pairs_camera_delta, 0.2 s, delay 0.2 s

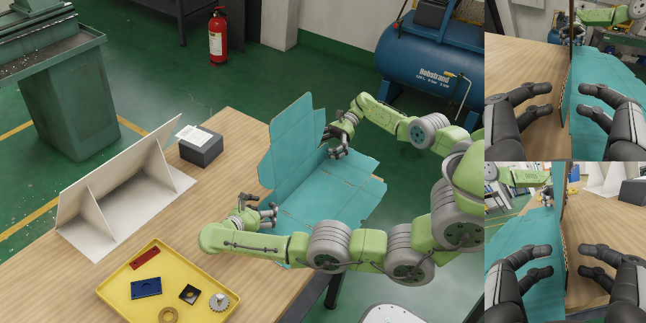R 281 -33 1491, -66 70 -28, -68 -39 63, 35, tips 18 -25 130, 18 26 131, -18 26 130, -18 -26 131. L 71 136 1304, 58 -27 76, 81 30 -51, 35, tips 18 25 131, 18 -26 131, -18 -26 130, -18 25 131. Base. Camera 1018, 0 -74 -67

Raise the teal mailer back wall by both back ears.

R: position x=+0 y=+0 z=-1 grip=-11 thumb thumb_x=+0 thumb_y=+3 thumb_z=+0 index index_x=+0 index_y=-8 index_z=+0 middle middle_x=+0 middle_y=-8 middle_z=+0 ring ring_x=+0 ring_y=+8 ring_z=+0 | L: position x=+0 y=+0 z=-1 rotation rx=+0.1 ry=+0.0 rz=+0.0 grip=-10 thumb thumb_x=+0 thumb_y=-3 thumb_z=+0 index index_x=+0 index_y=+8 index_z=+0 middle middle_x=+0 middle_y=+8 middle_z=+0 ring ring_x=+0 ring_y=-8 ring_z=+0 | base forward=+0 left=+0 turn_left=+0.0
